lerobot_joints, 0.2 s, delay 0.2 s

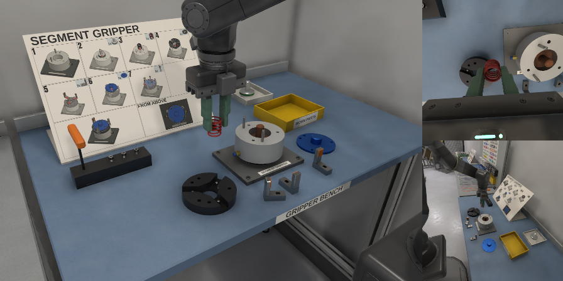R joints -36 30 87 0 63 37, 480 225 130, 0 0 -100, -1 -100 0, 29. Torso joints 438. Base. Camera -38 579 459, 72 -48 -51, -55 -84 1
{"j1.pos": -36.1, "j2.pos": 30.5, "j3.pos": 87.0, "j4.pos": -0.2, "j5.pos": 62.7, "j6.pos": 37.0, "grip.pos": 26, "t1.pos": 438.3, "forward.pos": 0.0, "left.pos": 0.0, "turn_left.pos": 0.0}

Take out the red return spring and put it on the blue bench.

{"j1.pos": -43.2, "j2.pos": 38.9, "j3.pos": 80.0, "j4.pos": 0.1, "j5.pos": 61.0, "j6.pos": 43.9, "grip.pos": 1, "t1.pos": 438.3, "forward.pos": -0.1, "left.pos": 0.0, "turn_left.pos": 0.0}
